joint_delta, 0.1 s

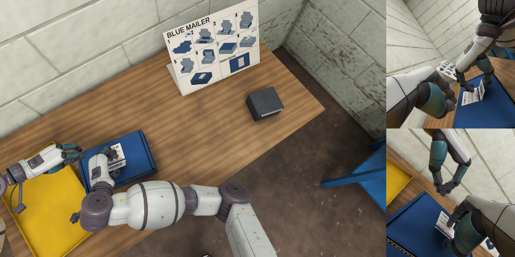R joints 63 13 -58 113 -10 -106 49, 678 46 112, 22 -26 -94, 97 -2 23, 30, tips 21 33 153, 30 83 155, 6 83 154. L joints 71 50 -49 94 114 -50 -57, 748 142 154, 14 -45 -88, -25 85 -47, 0, tips 21 -55 151, 32 -65 154, 6 -61 153. Torso joints 467. Base. Camera 406 -161 978, 30 -13 -94, -41 -91 0

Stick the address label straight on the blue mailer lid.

R505486525482546479477499t500500500i500500500m500500500 L500500500500500500500501t503480492i497515494m501504498 B500500500
